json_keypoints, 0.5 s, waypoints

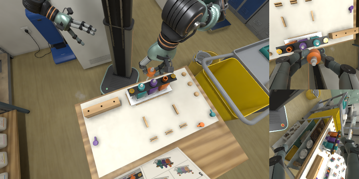R 188 -75 196, -3 76 -65, 1 65 76, 126, tips 0 -75 146, 12 74 147, -12 74 147. L 348 291 278, 7 -11 -99, 36 -93 13, 26, tips 0 23 145, 12 -19 146, -12 -20 147. Base. Camera 614 267 692, -38 -5 -92, -24 97 5
{"right": {"points": [191.7, -166.1, 274.2, 187.0, -123.1, 140.5, 188.4, -27.6, 251.0], "thumb": [0.0, -74.9, 145.6], "index": [11.5, 73.7, 146.7], "middle": [-11.5, 73.7, 146.7]}, "left": {"points": [339.8, 304.3, 396.8, 356.6, 270.2, 280.7, 340.4, 312.4, 274.9], "thumb": [0.0, 22.9, 145.3], "index": [11.5, -19.0, 146.5], "middle": [-11.5, -20.4, 146.6]}, "base": [0.0, 0.0, 0.000]}

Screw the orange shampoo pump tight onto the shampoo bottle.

{"right": {"points": [190.4, -165.4, 274.4, 185.8, -122.3, 140.8, 187.2, -26.9, 251.3], "index": [11.5, 73.6, 146.8], "middle": [-11.5, 73.6, 146.8]}, "left": {"points": [337.7, 305.5, 397.2, 352.0, 278.2, 280.3, 341.1, 306.6, 276.3], "thumb": [0.0, 11.6, 142.0], "index": [11.5, -11.8, 144.4], "middle": [-11.5, -10.4, 143.3]}, "base": [-26.3, 60.1, 0.000]}
